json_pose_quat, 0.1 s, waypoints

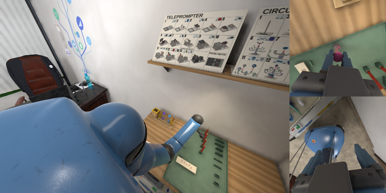R 227 -215 848, 0 0 -100, 0 -100 0, 94. L 617 325 878, 2 17 -99, 99 -11 0, 26. Base. Head 60 35. Camera 74 76 1610, 41 71 -57, 87 -50 0
{"right": {"position": [0.227, -0.215, 0.848], "rotation": [0.000, 1.000, 0.000, -0.001], "gripper": 0.094}, "left": {"position": [0.617, 0.325, 0.878], "rotation": [0.057, -0.741, -0.666, -0.065], "gripper": 0.026}, "base": [0.000, 0.000, 0.000], "head": [1.049, 0.611]}

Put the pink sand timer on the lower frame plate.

{"right": {"position": [0.227, -0.214, 0.847]}, "left": {"position": [0.612, 0.383, 0.945], "rotation": [0.042, -0.698, -0.708, -0.098], "gripper": 0.000}, "head": [1.049, 0.619]}
